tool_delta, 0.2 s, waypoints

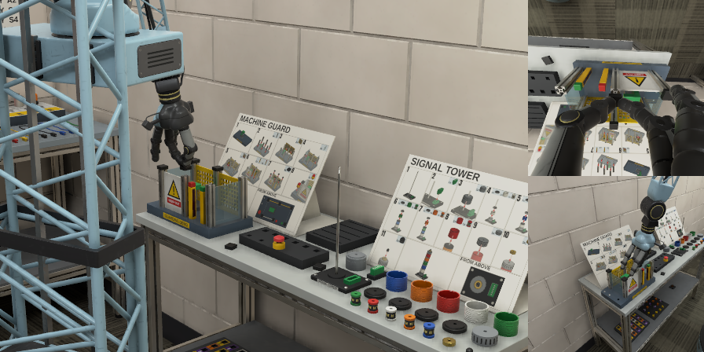R -226 604 2279, 16 98 15, -65 -1 76, 2, tips 0 -12 175, 30 97 176, 0 13 178, -30 97 176. Camera 802, 0 28 96, 100 0 0

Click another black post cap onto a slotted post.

R504499519500501501498t500510495i500500500m500483492
